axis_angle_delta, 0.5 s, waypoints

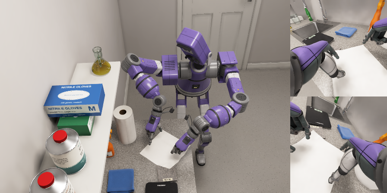R 506 -289 76, 5 7 -100, 82 -57 0, 72, tips 15 -12 123, 16 105 124, 6 44 74, -10 40 66. L 585 -175 67, -24 -35 -91, -82 58 0, 31, tips 15 -15 124, 15 -78 125, 6 -44 74, -10 -40 66. Camera 1507 -228 1342, -73 -7 -68, -3 100 -7

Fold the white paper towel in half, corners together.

right position: 0.0 0.0 -0.6; gripper: 4.3; thumb: 0.0 2.1 0.2; index: -0.1 -2.0 0.2; middle: 0.0 0.0 -0.1; ring: 0.0 0.0 0.0
left position: 0.0 -0.1 -0.5; rotation: 0.00 0.01 -1.00 0.5; gripper: 3.0; thumb: 0.0 0.0 0.0; index: 0.0 0.0 0.0; middle: 0.0 0.0 0.0; ring: 0.0 0.0 0.0
